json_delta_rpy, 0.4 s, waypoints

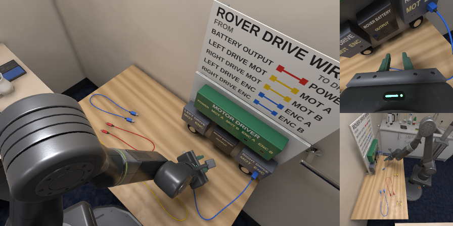R 68 -556 122, 14 -70 -70, -98 1 -20, 33. Camera -67 -296 843, 45 -30 -84, -47 -88 6

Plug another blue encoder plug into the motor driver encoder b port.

{"arm": {"position": {"x": 37.5, "y": 26.6, "z": 7.6}, "rotation": {"roll": 19.6, "pitch": 9.0, "yaw": -12.7}}}
